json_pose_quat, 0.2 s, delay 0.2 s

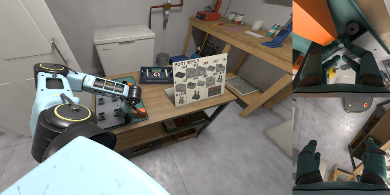R 382 -260 313, 0 0 -100, 0 100 0, 112, tips 19 -66 131, 19 66 131, -19 66 131, -19 -66 131. L 308 412 51, -6 42 -90, -99 -15 0, 14, tips 19 15 131, 19 -16 131, -19 -9 129, -19 9 129. Base. Head 42 48. Camera 111 53 606, 49 45 -74, 67 -74 0
{"right": {"position": [0.382, -0.260, 0.313], "rotation": [0.001, -0.001, -1.000, -0.001], "gripper": 0.112, "thumb": [0.019, -0.066, 0.131], "index": [0.019, 0.066, 0.131], "middle": [-0.019, 0.066, 0.131], "ring": [-0.019, -0.066, 0.131]}, "left": {"position": [0.308, 0.412, 0.051], "rotation": [0.143, -0.741, 0.635, 0.165], "gripper": 0.014, "thumb": [0.019, 0.015, 0.131], "index": [0.019, -0.016, 0.131], "middle": [-0.019, -0.009, 0.129], "ring": [-0.019, 0.009, 0.129]}, "base": [0.000, 0.000, 0.000], "head": [0.734, 0.839]}

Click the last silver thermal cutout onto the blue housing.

{"left": {"position": [0.302, 0.422, 0.076], "gripper": 0.000, "thumb": [0.019, 0.011, 0.130], "index": [0.019, -0.011, 0.130], "middle": [-0.019, -0.010, 0.129], "ring": [-0.019, 0.010, 0.129]}}
